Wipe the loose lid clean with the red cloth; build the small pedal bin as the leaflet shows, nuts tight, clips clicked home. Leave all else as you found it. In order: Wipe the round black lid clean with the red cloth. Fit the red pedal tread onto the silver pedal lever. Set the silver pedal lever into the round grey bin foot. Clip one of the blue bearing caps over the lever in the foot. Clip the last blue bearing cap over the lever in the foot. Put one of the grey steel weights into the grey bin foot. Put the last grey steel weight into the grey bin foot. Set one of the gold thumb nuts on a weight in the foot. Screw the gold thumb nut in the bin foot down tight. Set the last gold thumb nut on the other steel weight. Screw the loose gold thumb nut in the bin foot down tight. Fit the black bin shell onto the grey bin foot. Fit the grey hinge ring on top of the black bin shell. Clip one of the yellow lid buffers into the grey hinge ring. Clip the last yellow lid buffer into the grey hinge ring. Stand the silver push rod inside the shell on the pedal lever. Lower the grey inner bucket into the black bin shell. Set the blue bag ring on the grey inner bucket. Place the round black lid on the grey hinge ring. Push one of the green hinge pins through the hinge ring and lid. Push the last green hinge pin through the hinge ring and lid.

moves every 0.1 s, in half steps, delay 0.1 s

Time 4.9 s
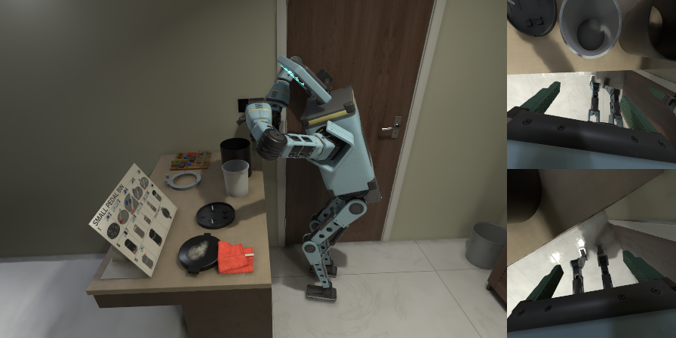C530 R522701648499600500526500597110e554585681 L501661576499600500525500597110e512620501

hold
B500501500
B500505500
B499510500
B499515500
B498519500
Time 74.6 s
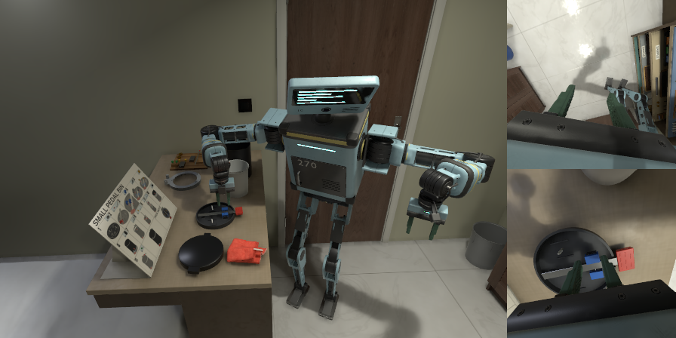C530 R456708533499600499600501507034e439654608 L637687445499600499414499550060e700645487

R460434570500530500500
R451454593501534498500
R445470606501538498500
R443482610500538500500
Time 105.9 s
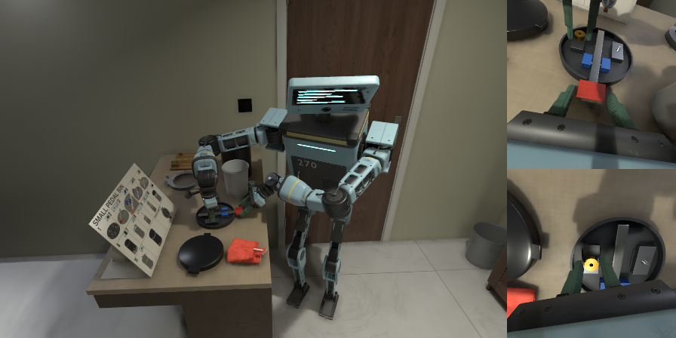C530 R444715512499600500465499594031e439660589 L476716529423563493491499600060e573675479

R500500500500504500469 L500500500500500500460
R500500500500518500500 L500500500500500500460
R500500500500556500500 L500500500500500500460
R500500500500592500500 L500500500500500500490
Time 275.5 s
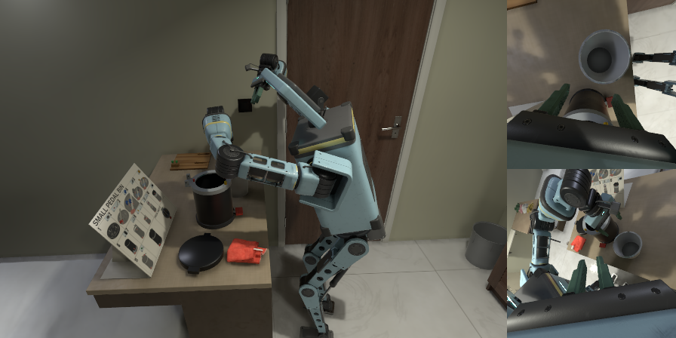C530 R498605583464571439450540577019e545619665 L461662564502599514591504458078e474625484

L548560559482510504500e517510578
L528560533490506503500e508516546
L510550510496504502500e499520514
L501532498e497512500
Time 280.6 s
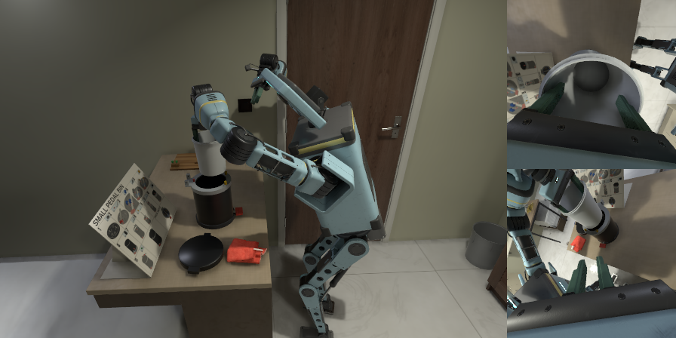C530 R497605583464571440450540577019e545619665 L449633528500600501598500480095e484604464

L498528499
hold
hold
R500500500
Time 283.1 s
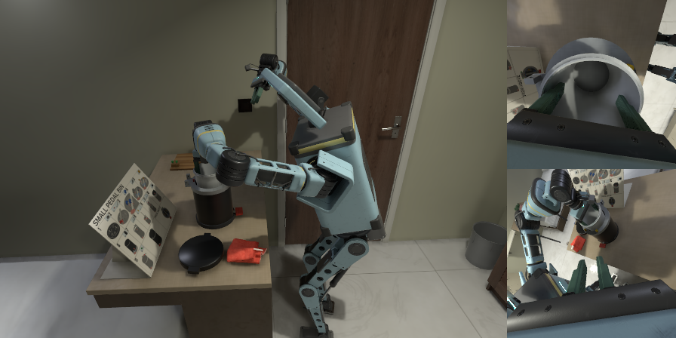C530 R497605583464571440450540577019e545619665 L447669525499600499598500481095e479618456

L500558500
L500536500
L500516500
hold
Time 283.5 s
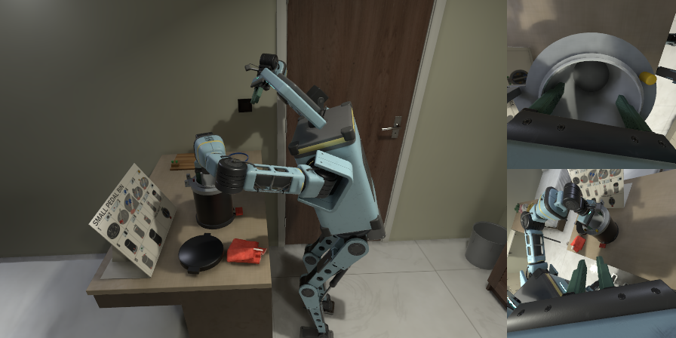C530 R497605583464571440450540577019e545619665 L447680525500600499598500480095e477624455

hold
hold
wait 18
R490528517496516485500 L500500500499500502490
R480558537494534468500 L500500500499500502490
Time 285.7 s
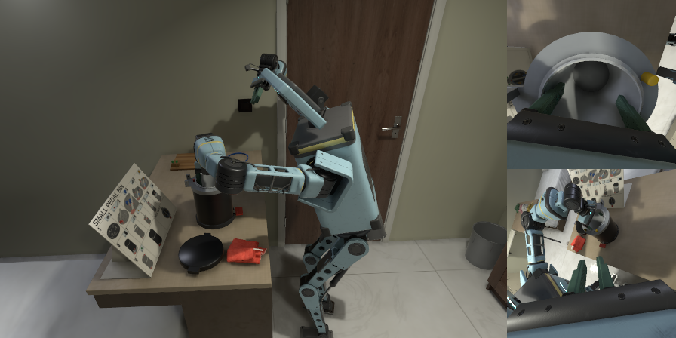C530 R497605583464571440450540577019e545619665 L447680525500600500598500481095e477625455

R472578551491548456500 L502500501500500500490
R468584556489556452500 L500496500500500500493
R468586556488562449500e523522520 L500472500e505480504
R469582554490564450500e519516514 L500446500
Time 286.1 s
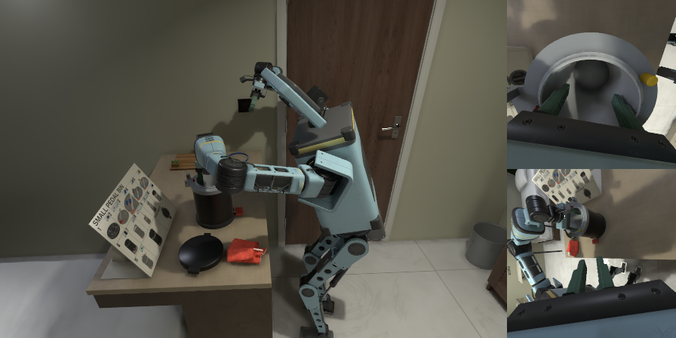C530 R492620593468578446491555583019e549625669 L447680525499600499598501480078e477625455

R470578553492566451500e514512511 L501432498
R472578551493568452500 L500436493501500498500
R472574551495568456500 L493442470
R473572552496570459500 L487452438
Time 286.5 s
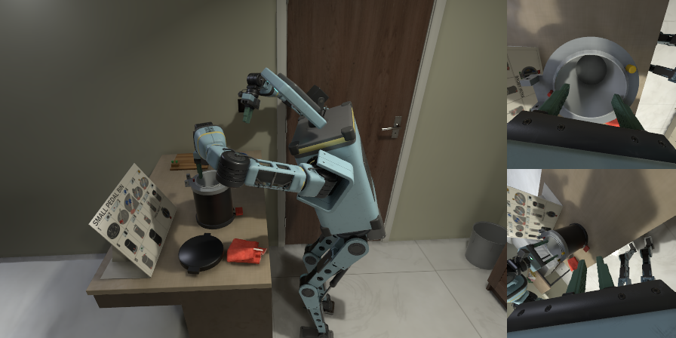C530 R485638605473585455551552568019e552629672 L447667525499600500598501481078e479618455

R474570551497572460500 L481470408
R476570549499572462500 L476490392e527508428
R474568551499572464500 L471516388e527518428
R475566554500574467500 L470532393e525528434
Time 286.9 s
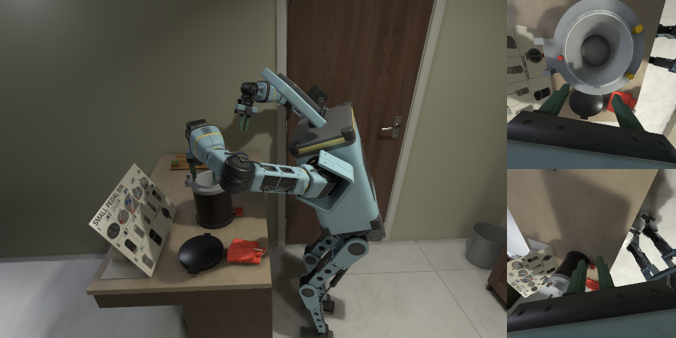C530 R479653616479592466591531528019e552632672 L443660507499600500598501481078e483618443

R476566555501576468500 L473530412e521526448
R478570556503576470500 L481524436e516518465
R477564558505576474500 L490508467
R477566560505578476500 L497502490
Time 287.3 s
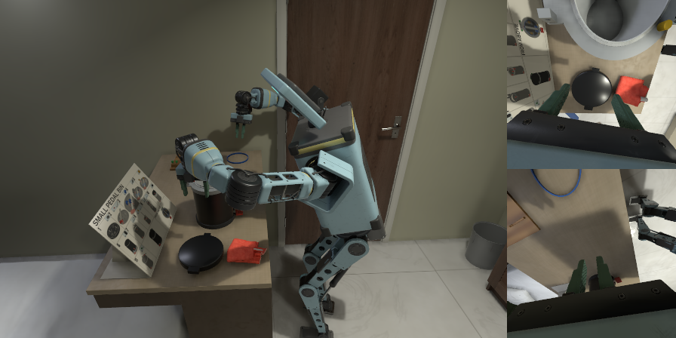C530 R474668628486596476596507473019e550634672 L438666488499600500598501481078e488623431

R479570562507580478500e486510495
R481570563508580479500e483506492
R482574561509578482500
R484582558509578484500
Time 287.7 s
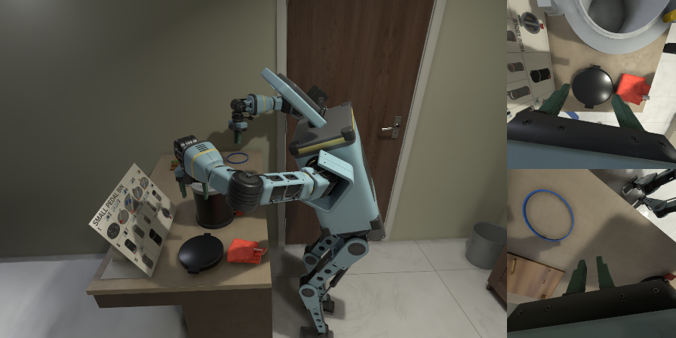C530 R469683641492599487564495423019e547636671 L437666487499600500598501481078e488624431

R488598549512580487500
R491608538513574490500
R496598522509548494500
R500576507504522498500
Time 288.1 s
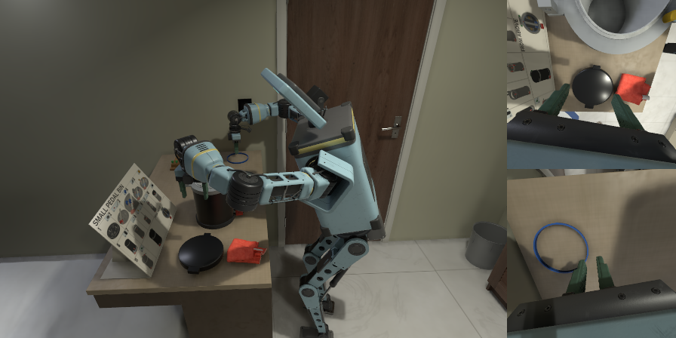C530 R466704652499600498510498401019e543643669 L437666487499600500598501481078e488624431

R502542501
hold
hold
hold
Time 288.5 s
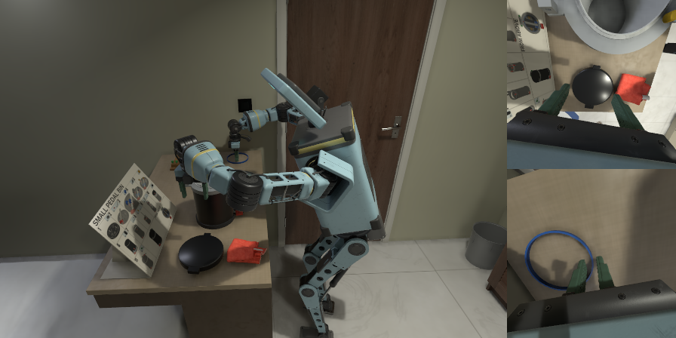C530 R467714653500600500500500400019e541647668 L437666487499600500598501481078e488624431

hold
hold
R498514499501500498500
R497526500
R498530499e494506495
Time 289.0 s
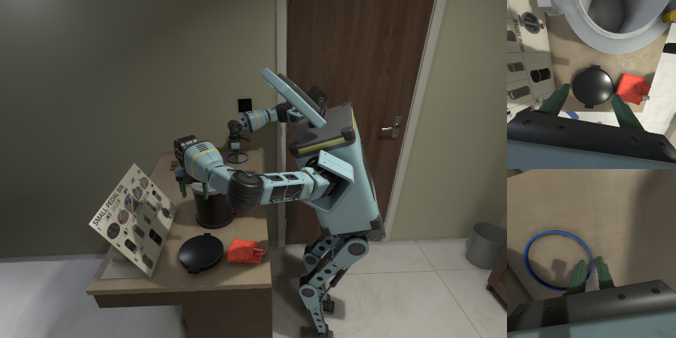C530 R466716653500600500500500400019e541647668 L438666487499600500598501481078e488624431

R498524499
R498514499
hold
hold
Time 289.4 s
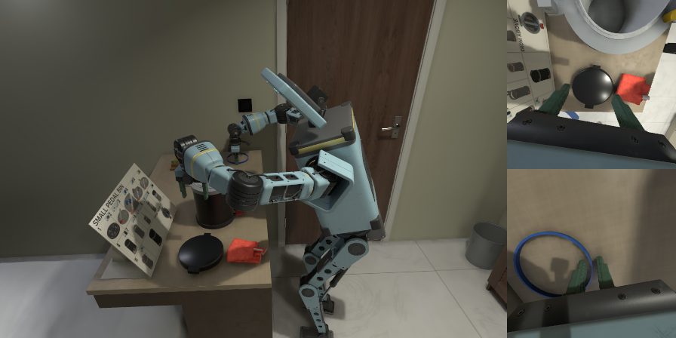C530 R466721653500600500500500400019e540649667 L437666487499600500598501481078e488624431

hold
R502500501500500500480
hold
hold
hold
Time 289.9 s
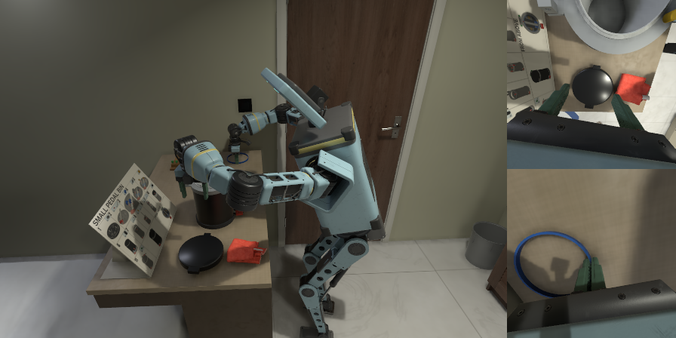C530 R466721653500600500501500400002e540649667 L437666487499600500598501481078e488624431

R498484499
R498456499500498500500
R498426486500484500500
R498406463500464500500
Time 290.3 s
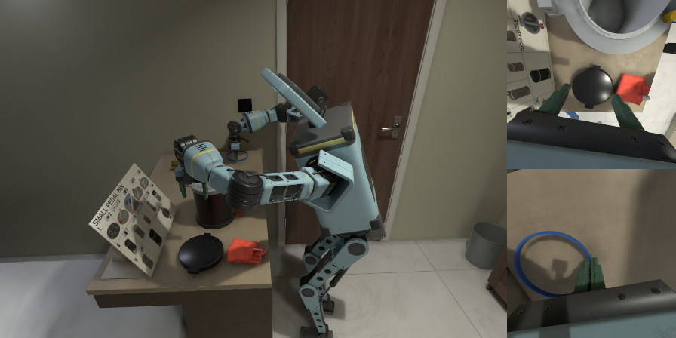C530 R466714653500600500503500400002e540647668 L437666487499600500598501481078e488624431

R493402435500450500500
R492412414500444500500
R491422401500440500500e469458472
R491430396498436499500
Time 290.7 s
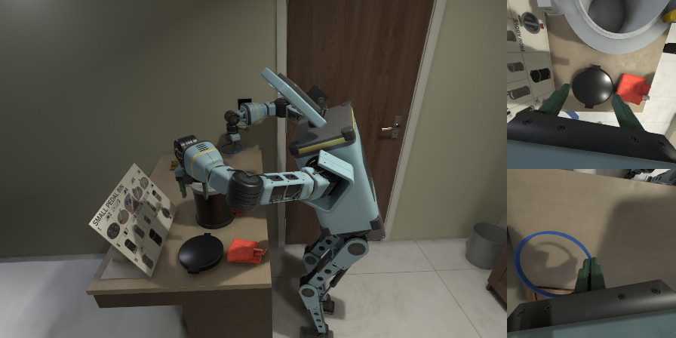C530 R465694638500600501540501408002e538639666 L437666487499600500598501481078e488623431

R490434393498434499500
R490440390500434500500
R489440387500432500500
R491442386500432500500
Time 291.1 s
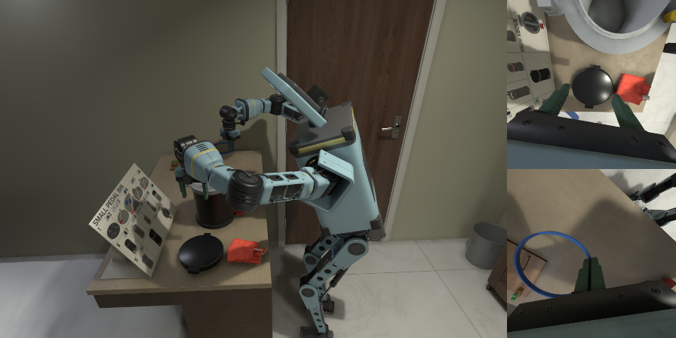C530 R463680614500600501579500439002e529632657 L437666487499600500598501481078e488623431

R491444386500432500500
R491446386500430500500
R491448386498430499500e458468419
R492450384498432499500
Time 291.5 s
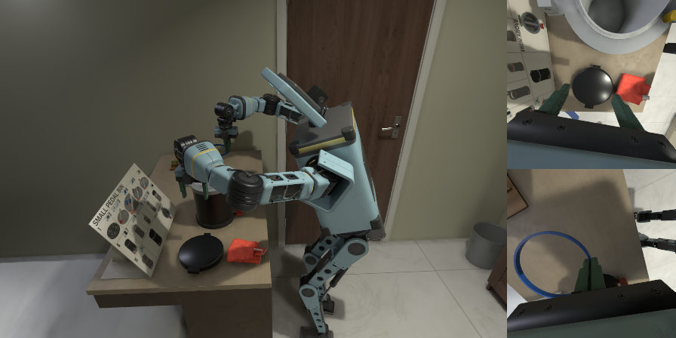C530 R461668589500600501599500487002e519626642 L437666487499600500598501481078e489623431

R493454382500434500500
R493458382499436502500
R493466380499436502500
R494474378500438500500
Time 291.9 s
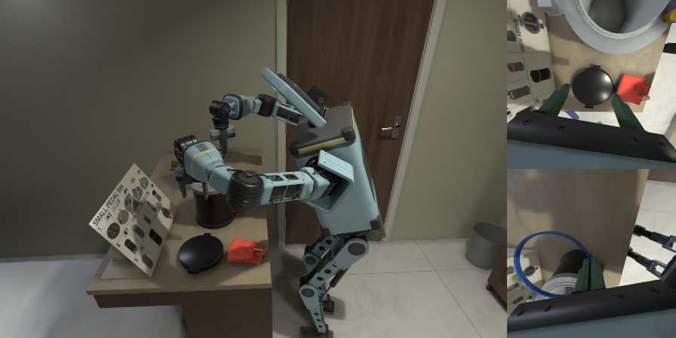C530 R459658563500600500593500537002e511621621 L437666487499600500598501481078e488623431

R493492385500444500500
R495516404499452502500
R498536436499464502500
R500548470499478502500
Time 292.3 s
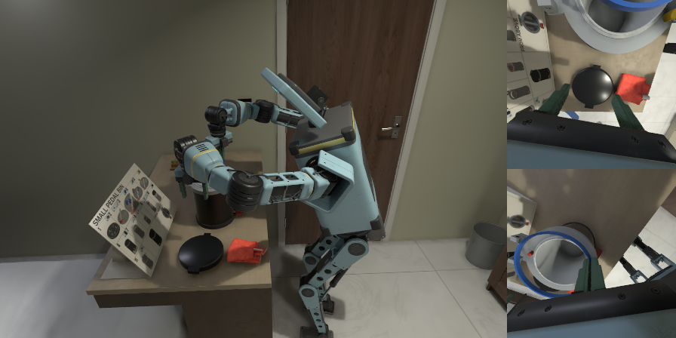C530 R458658540500600501571499570002e507620598 L437666486499600500598501481078e488623431

R500540493
R499520502500498500500
R499504502
hold
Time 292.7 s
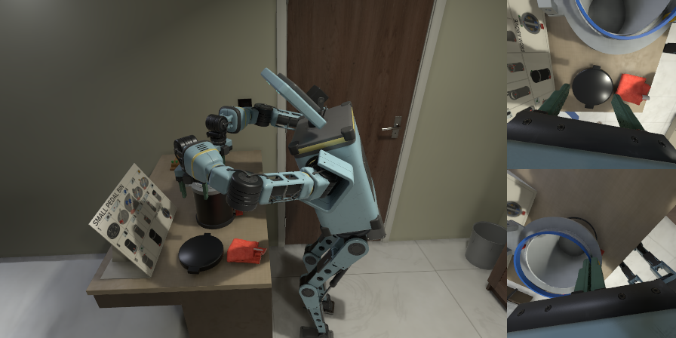C530 R458665538500600500567500575002e506624597 L437666487499600500598501481078e488624431

hold
hold
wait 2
R502500501
hold
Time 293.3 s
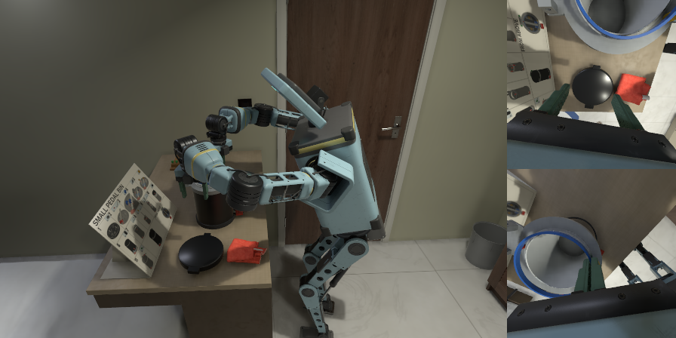C530 R458665538500600501567500575002e506624597 L437666487499600500598501481078e488623431

hold
hold
R500510500500498500500
R497520500
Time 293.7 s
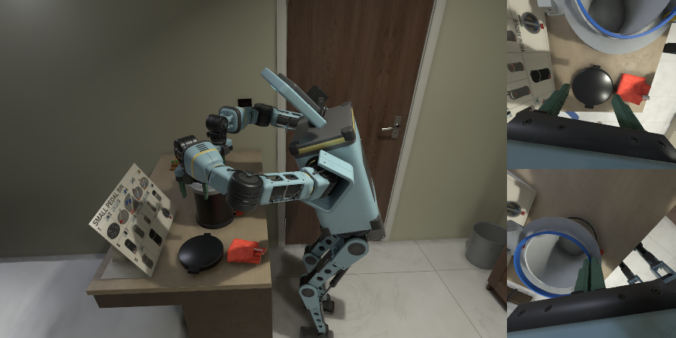C530 R458665538500600500566500575002e506624597 L437666487499600500598501481078e488624431

R496518502
R496506499
R497502500
R500502500
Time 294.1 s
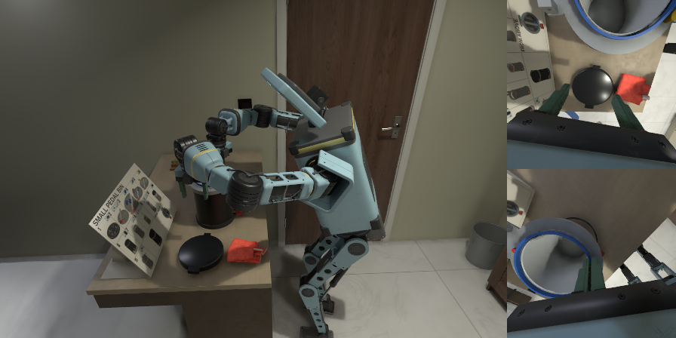C530 R458668538500600500566500575002e506626597 L437666487499600500598501481078e488624431

hold
R500502503
R499502502
R497502498
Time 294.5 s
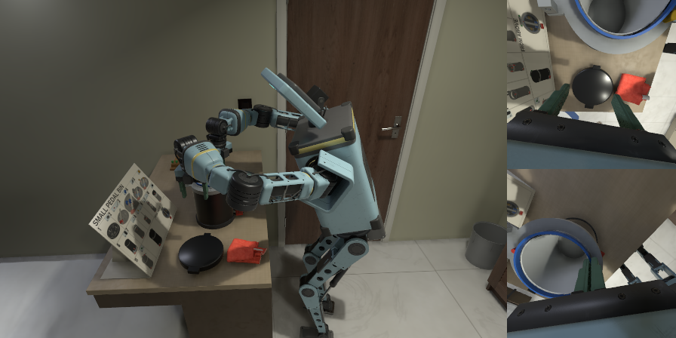C530 R458669539500600501566500575002e506626598 L437666487499600500598501481078e488623431

R501500496
R504500498
hold
R499502502
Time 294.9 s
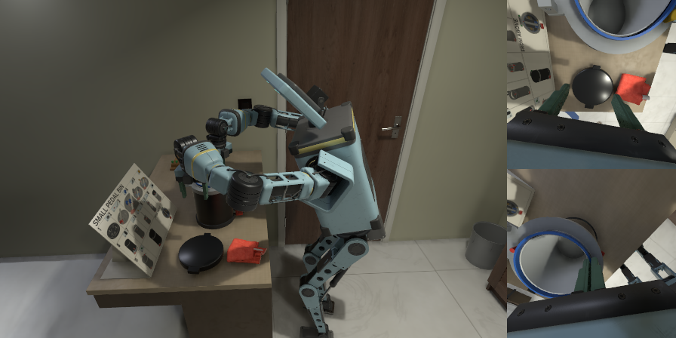C530 R458669538500600501566500575002e506626597 L437666487499600500598501481078e488624431

hold
hold
hold
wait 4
R501500498500500500518 L498516473500500500478
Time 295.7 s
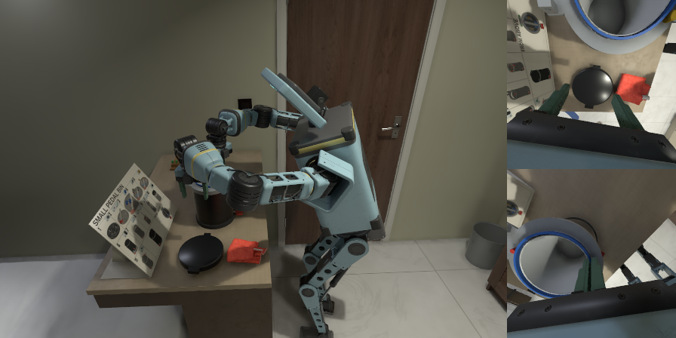C530 R458669538500600501566500575002e506627597 L437666487499600500598501481078e488623431

L498534443
L496546415500498500500
R498496499 L495550399500496500500
R500476500 L496554395500496500500
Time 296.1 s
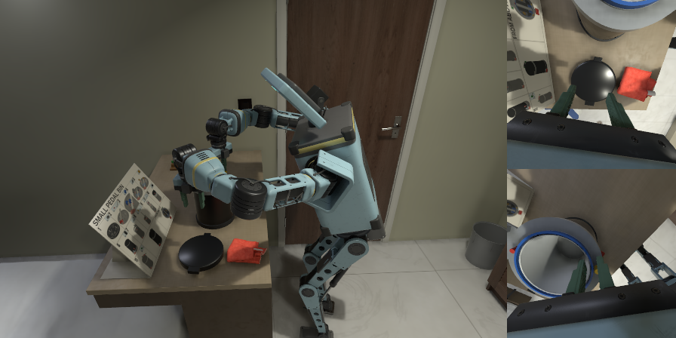C530 R458669538500600500566500575020e506627597 L437672476499600500598501481056e492628424

R503452502 L496558395500496500500e543530450
R522440514 L498564399e544528455
R547440528 L498572406499496502500e538530463
R574448545e518466576 L498586426499496502500e528532473
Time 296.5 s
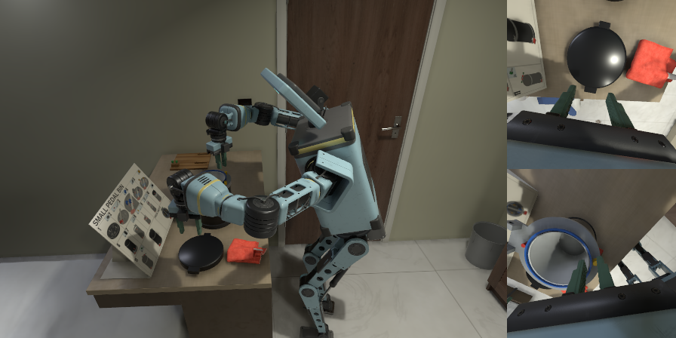C530 R460661539500600500566500575020e507622598 L436685453499600500599501484056e501635413

R591460555e529452594 L500594447e514530485
R588474553e534458585 L500586470500498500500e508522493
R572482541e527474565 L498568489
R540494523e514492535 L500542497
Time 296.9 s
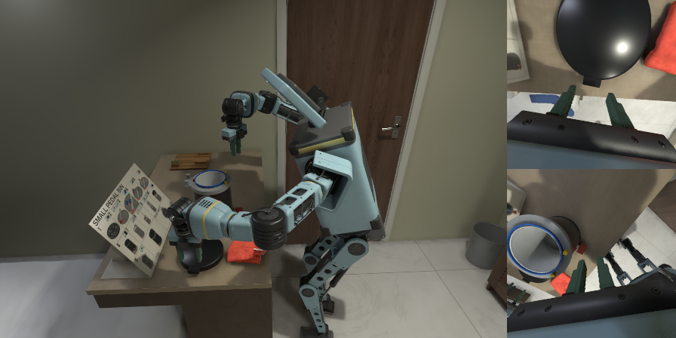C530 R477651549499600500566501575020e512613616 L436704441499600500599501486056e505641409

hold
R502504501
hold
L502500501
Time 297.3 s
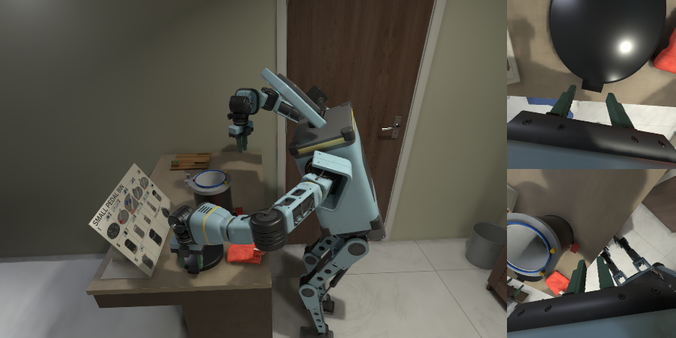C530 R482650552500600500566500575020e514612621 L435710441499600500599501486056e505642409

L502510504
L501524506
L500528503
L500526500
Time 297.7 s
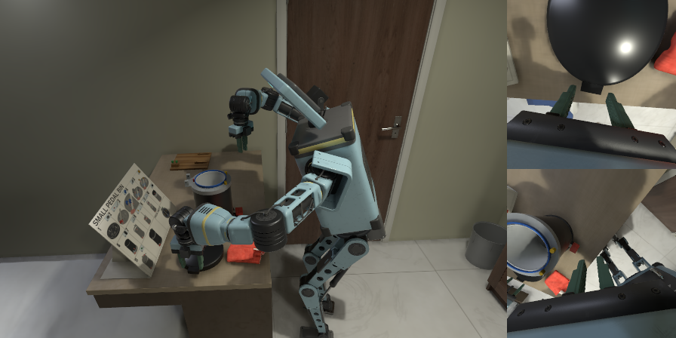C530 R482650552500600501566500575020e514612621 L436712442499600500599501486056e505643409

L502516501
hold
L500500500
hold
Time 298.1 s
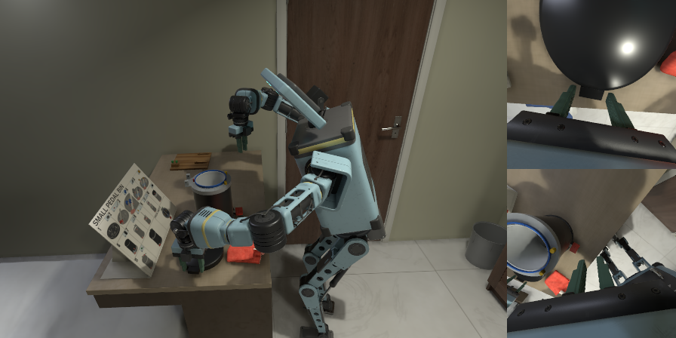C530 R482650552500600501566500575020e514612621 L436716442499600500599501486056e504644410

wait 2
L500500500500500500460
L500500500500500500460
L500500500500500500460
L500500500500500500490
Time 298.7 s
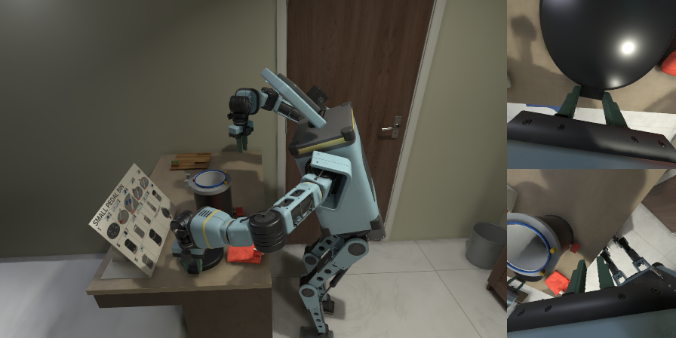C530 R482650552500600501566500575020e514612621 L436716442499600500599501486041e504644410

L500486500500500500490
L499458502500500500490
L498424503500506500500
L499396504500514500500
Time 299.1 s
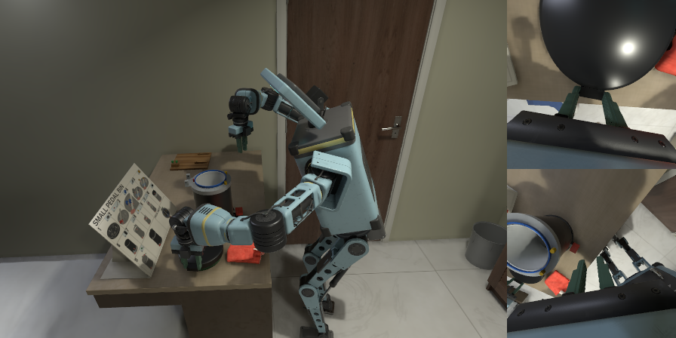C530 R482650552500600501566500575020e514612621 L436710442499600500599501485041e505643409

L497378508502522501500
L493372512503528500500e494462508
L490372523501532498500
R500500500 L485376536500536500500
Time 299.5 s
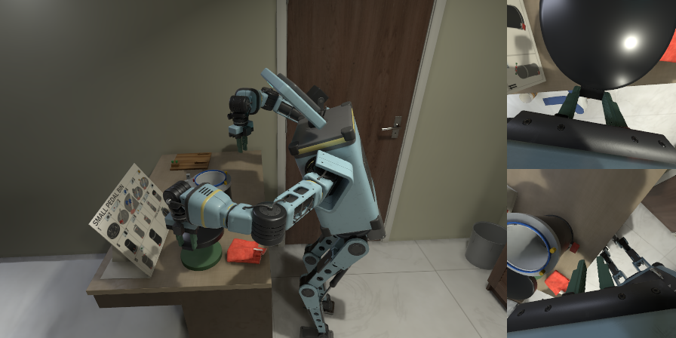C530 R482650552500600501566500575020e514612621 L435683443498600500595502468041e505637410

L479386554500540500500
L477400575500544500500e456452555
L477418595500546500500e458450563
L477438610499546502500e453456572
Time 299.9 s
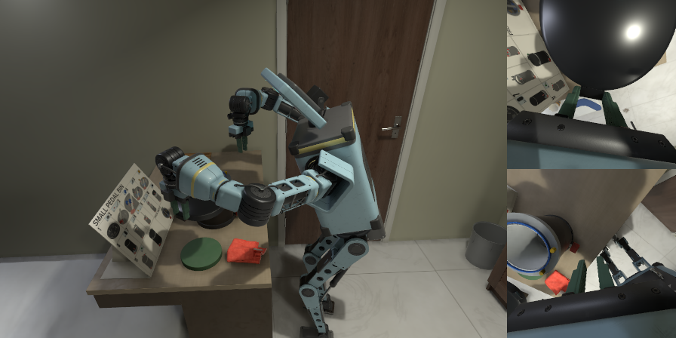C530 R482650552500600501566500575020e514612621 L430660456498600500580501439041e497628419

L480456620499546502500e454464578
L484466625500548500500e459468582
L487478628500546500500
L489484629500544500500
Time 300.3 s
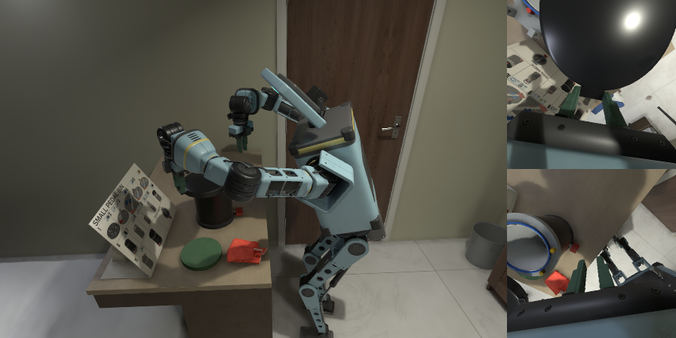C530 R482650552500600501566500575020e514612621 L426650486497600499550500413041e485618441

L490490630500544500500
L490496630500542500500e473492600
L492508621500540500500e479492599
L491520606500536500500
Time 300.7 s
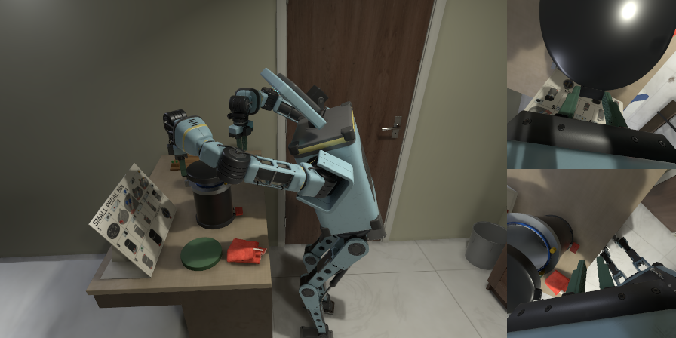C530 R482650552500600501566500575020e514612621 L424649511496600499523500403041e479616457

L493538577500526500500
L495546536502514501500
L498540509
L501520498501502498500
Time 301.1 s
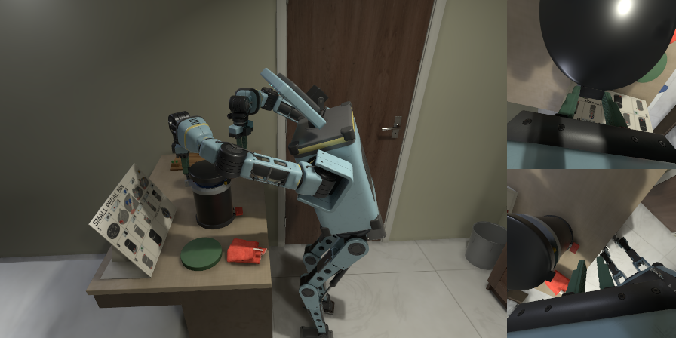C530 R482650553500600500566500575020e514612621 L422657524495600499506499400041e476619470

hold
hold
hold
L500512497501500496500
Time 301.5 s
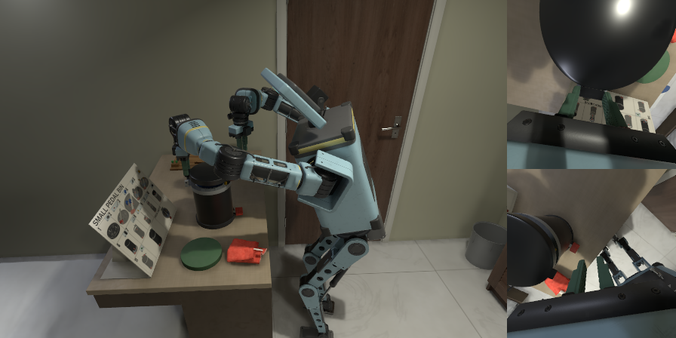C530 R482650552500600501566500575020e514612621 L423659525495600499506500400041e476620469

L498524496502500494500
L498522499
L500514500500500497500
L500510500
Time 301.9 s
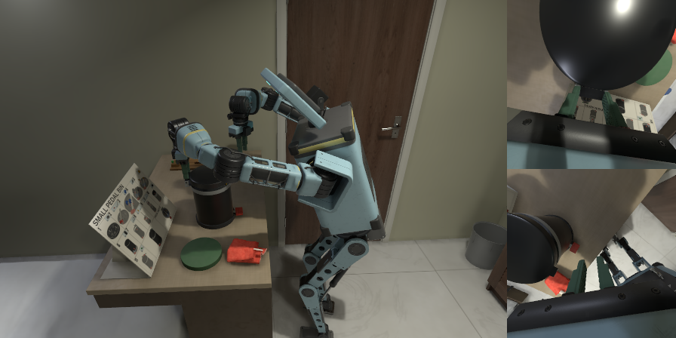C530 R482650552500600501566500575020e514612621 L422663524498600500506500400041e475623469

L500510500
hold
hold
hold
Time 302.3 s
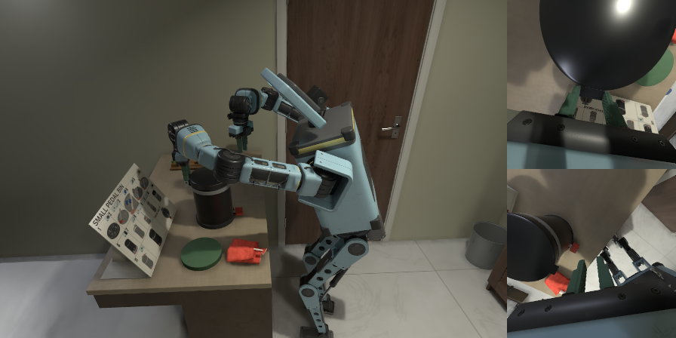C530 R482650552500600501566500575020e514612621 L422665524498600500506500400041e475624469

hold
hold
L503500500
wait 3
L501500498500500500510
L501500498500500500509
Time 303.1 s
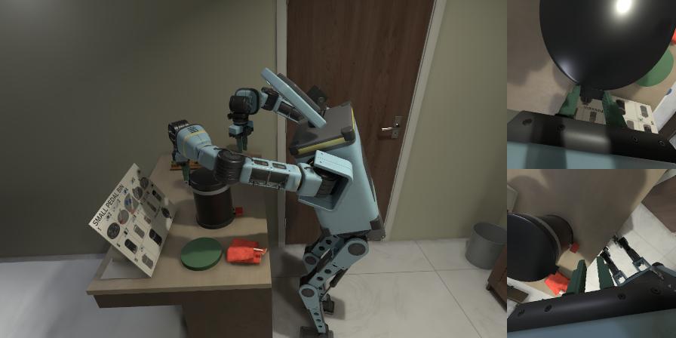C530 R482650552500600501566500575020e514612621 L422665524498600500506500400041e475624469

hold
hold
L499482502
L500446500e508468516
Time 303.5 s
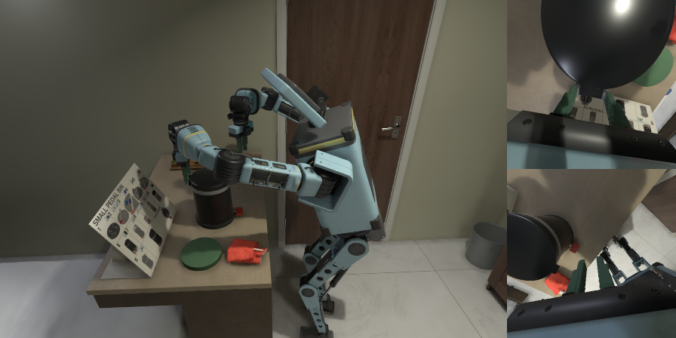C530 R482650552500600501566500575020e514612621 L423664524498600500506500400050e475624468

L502420501
L502412501
L502436501
L500470500
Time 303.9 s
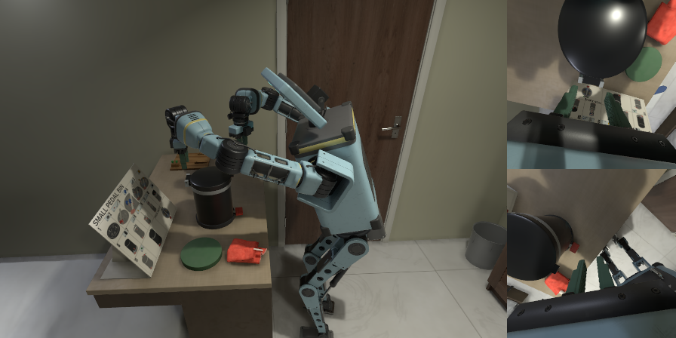C530 R482650552500600501566500575020e514612621 L423648524498600500506500400050e477617473

L498496499
hold
hold
hold
B500500501
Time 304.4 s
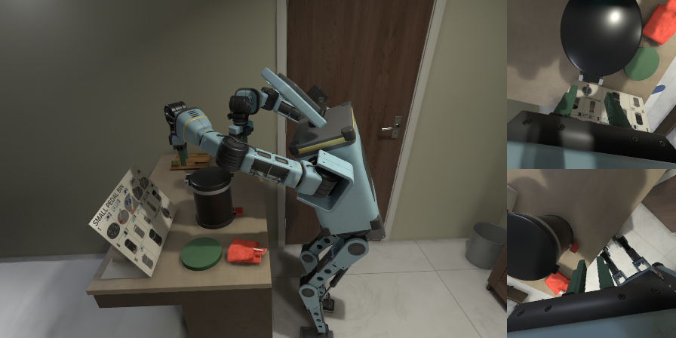C530 R482650552500600501566500575020e514612621 L422646524498600500506500400050e477615475

B500499506
B500497516
B500495528
B500493539
